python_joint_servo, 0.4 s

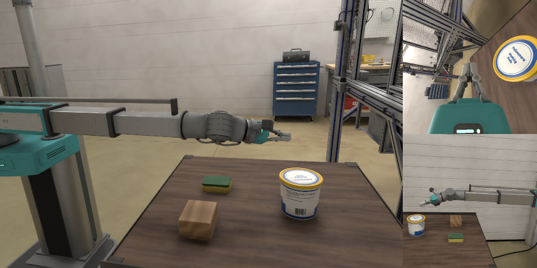R joints -85 217 198 61 -29 -5, 68 1068 1014, -34 91 -24, 55 -1 -83, 0. Torso joints 561. Camera 820 1012 1267, -92 -23 -31, -23 97 -5
arm.servo_j([-1.476, 0.217, 0.198, 1.060, -0.512, -0.087])
arm.gripper.move(0.000)
torso.move(0.561)

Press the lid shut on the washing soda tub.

arm.servo_j([-1.492, 0.227, 0.208, 0.745, -0.582, -0.056])
torso.move(0.563)
